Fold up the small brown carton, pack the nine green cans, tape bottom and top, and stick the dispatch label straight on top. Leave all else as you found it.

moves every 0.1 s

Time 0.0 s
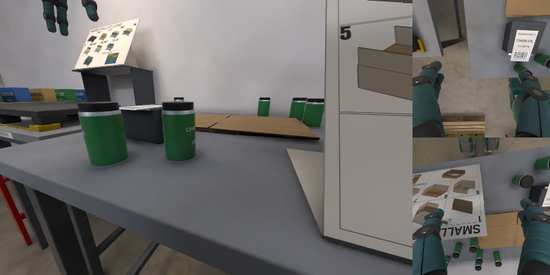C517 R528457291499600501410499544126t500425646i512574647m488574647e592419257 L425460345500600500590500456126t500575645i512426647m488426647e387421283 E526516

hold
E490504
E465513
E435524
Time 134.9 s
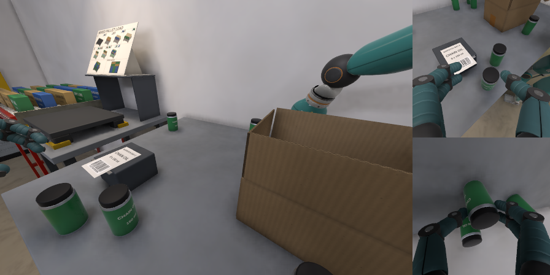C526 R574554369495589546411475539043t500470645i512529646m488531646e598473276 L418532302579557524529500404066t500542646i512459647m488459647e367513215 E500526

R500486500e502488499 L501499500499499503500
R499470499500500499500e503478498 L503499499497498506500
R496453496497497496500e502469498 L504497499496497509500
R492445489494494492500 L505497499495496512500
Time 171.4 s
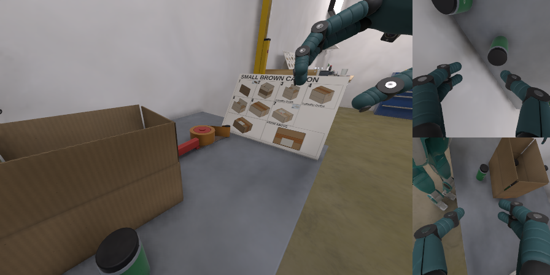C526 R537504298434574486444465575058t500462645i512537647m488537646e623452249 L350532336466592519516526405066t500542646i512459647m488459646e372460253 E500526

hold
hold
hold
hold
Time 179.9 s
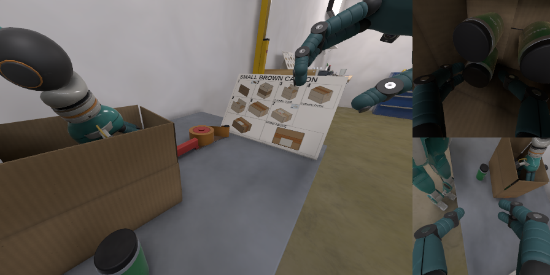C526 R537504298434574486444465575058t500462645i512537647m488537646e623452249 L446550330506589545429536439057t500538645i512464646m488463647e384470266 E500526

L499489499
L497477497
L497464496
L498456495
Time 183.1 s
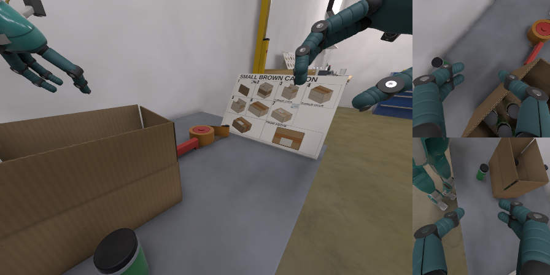C526 R537504298434574486444465575058t500462645i512537647m488537646e623452249 L418509338496579562599510493058t500538645i512463646m488463647e369455247 E500526

L476506509502473485500
L476507509502473485500
L476506509502472486500
L476505510502472486500
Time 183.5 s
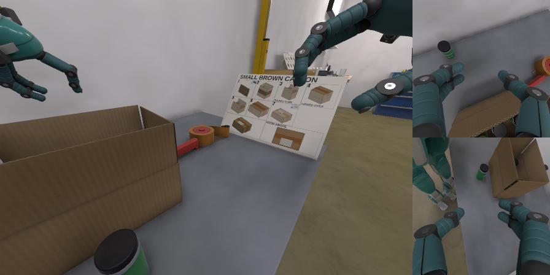C526 R537504298434574486444465575058t500462645i512537647m488537646e623452249 L407512342488578561593487534058t500538645i512463646m488463647e369458247 E500526

L477504511503472485500
L477504510503473485500
L477505510503473485500e502503505
L478505511503473485500
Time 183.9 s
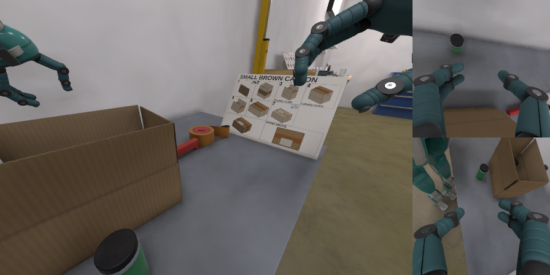C526 R537504298434574486444465575058t500462645i512537647m488537646e623452249 L396514346482580558566467567058t500538645i512463646m488463647e370460248 E500526

L479504512503473485500
L479503512503472485500
L480504512503473485500
L480505512504473485500
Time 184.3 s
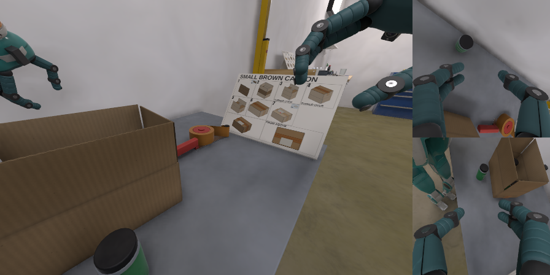C526 R537504298434574486444465575058t500462645i512537647m488537646e623452249 L387515351478582552524453585058t500538645i512463646m488463647e371462252 E500526

L482505512505473485500
L482505511505473485500
L484505511505473485500
L485506510505473485500
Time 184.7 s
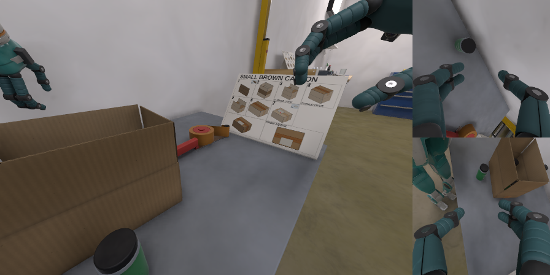C526 R537504298434574486444465575058t500462645i512537647m488537646e623452249 L379517356477584549477447581058t500538645i512463646m488463647e374466256 E500526

L486508510506474485500
L487508509507474485500
L488509508507473485500e505505506
L490509507507473485500
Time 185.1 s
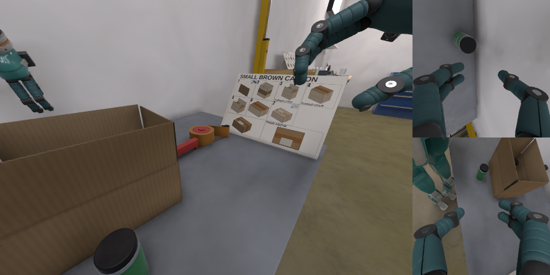C526 R537504298434574486444465575058t500462645i512537647m488537646e623452249 L374521360477585547435451558058t500538645i512463646m488463647e376469259 E500526

L491510505507473486500
L492513504508473486500
L494515502509473486500
L495515500509474487500
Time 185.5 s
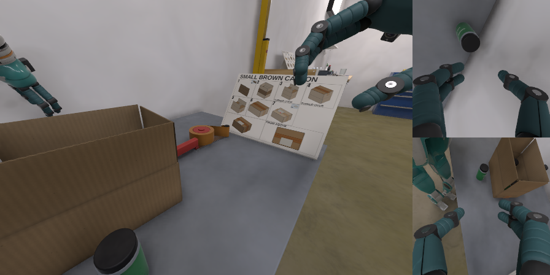C526 R537504298434574486444465575058t500462645i512537647m488537646e623452249 L370526362477585547411462525058t500538645i512463646m488463647e377473260 E500526

L496513499507478490500
L498510498505484492500
L499506498503491496500
L499502499501497499500
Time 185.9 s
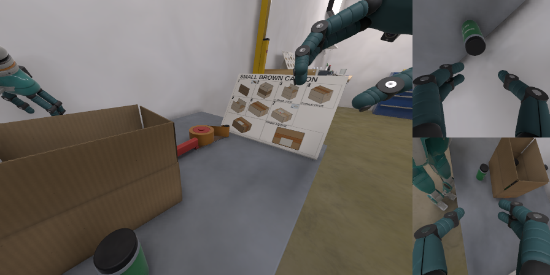C526 R537504298434574486444465575058t500462645i512537647m488537646e623452249 L369531362475584548403475494058t500538645i512463646m488463647e377476259 E500526

hold
hold
L500508500t500504500i500496500m500496500
L499516501
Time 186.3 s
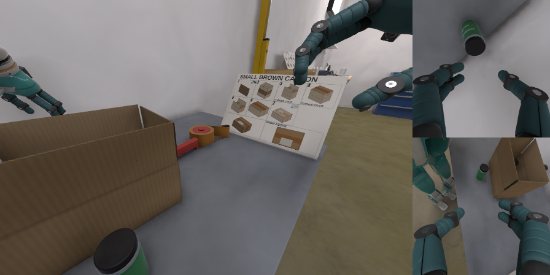C526 R537504298434574486444465575058t500462645i512537647m488537646e623452249 L369532362475584548403475494059t500539645i512463646m488462647e377476259 E500526

L497524500m500497500
L496528500
L499531500
L500530500
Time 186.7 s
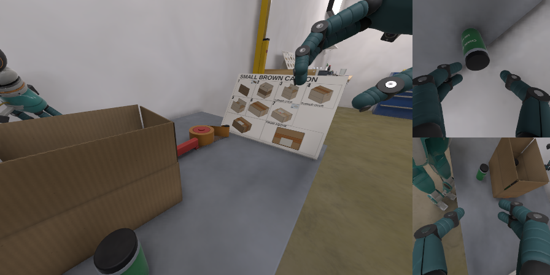C526 R537504298434574486444465575058t500462645i512537647m488537646e623452249 L368544362475584548403475494065t500542645i512460646m488459647e379482260 E500526

L500524500
L500518499
L500510500
hold
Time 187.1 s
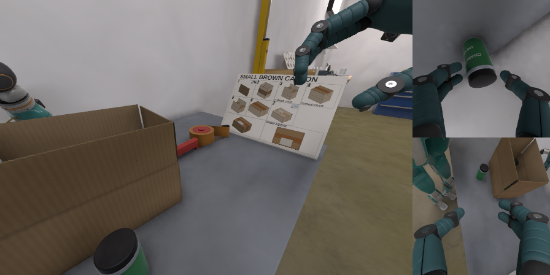C526 R537504298434574486444465575058t500462645i512537647m488537646e623452249 L368552362475584548403475494065t500542645i512460646m488459647e380486261 E500526

hold
hold
Rt500496500i500504500m500504500 Lt500491500i500509500m500508500
Lt500488500i500512500m500512500
Lt500488500i500512500m500512500
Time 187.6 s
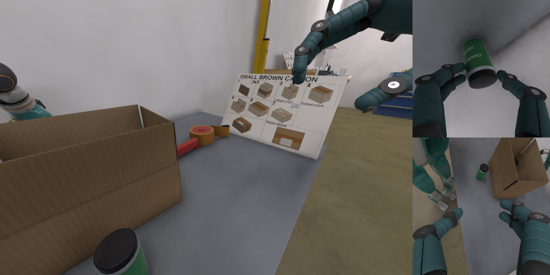C526 R537504298434574486444465575064t500459645i512540647m488540647e623452249 L368553362475584548403475494049t500533646i512468646m488467647e380486261 E500526

Lt500497500i500502500m500502500
Lt500494498i500505499m500503499
Lt500487496i500510498m500507498
Lt500484495i500514497m500511497
Lt500485496
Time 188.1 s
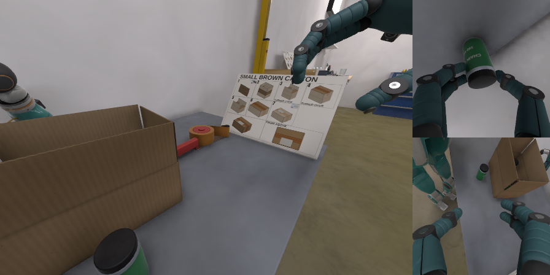C526 R537504298434574486444465575065t500458645i512541647m488540646e623452249 L368553362475584548403475494044t500530645i512468646m488470646e380486261 E500526

R497502498499502500500 L500492500t500483496i500517497m500513498
R490504496498505499500 L500478500
R483507493497509498500 L503463499501508500500
R477509490497512498500 L509454495502521501500
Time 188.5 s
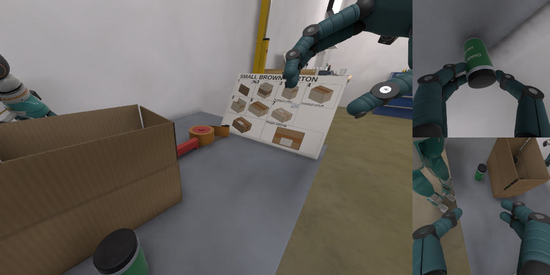C526 R533505296434575489450468580065t500458645i512541647m488540646e623452250 L368544361477584550403475498044t500530645i512468647m488471647e377482259 E500526

R473511488496514498500 L516451489502530501500
R471511488495514497500 L526453484502532500500
R471510489495514497500 L535458481502531500500
R472509489496514498500e486488513 L540462479502529500500e487478479
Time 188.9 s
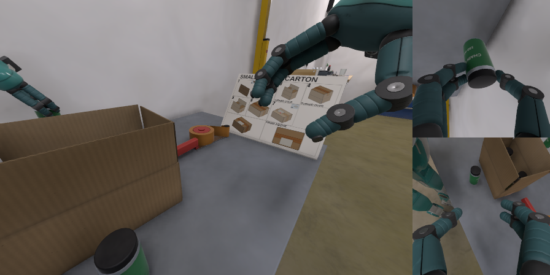C526 R520510292436577497467476591065t500458645i512541647m488540646e619450254 L380524355500582558413472540043t500530645i512469647m488471647e368472248 E500526

R472508488496514498500 L542464478501527500500
R471507488496513498500 L543465477501525500500t500484496i500515496m500511497
R471507488496512498500 L544467476502524500500
R471506489496512498500 L545469475501524500500
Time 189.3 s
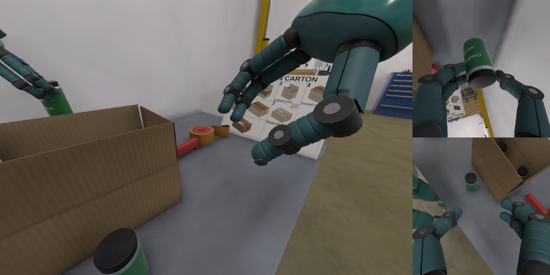C526 R509513287438578504482481597065t500458645i512541647m488540646e611444261 L396510346519581556431470566044t500530645i512469647m488471647e365464241 E500526

R470504489496513498500 L545470475501523500500
R470504488496513498500 L546471475501523499500
R470504488496512498500 L546472474501523499500
R470503489496512498500 L547474474501524500500
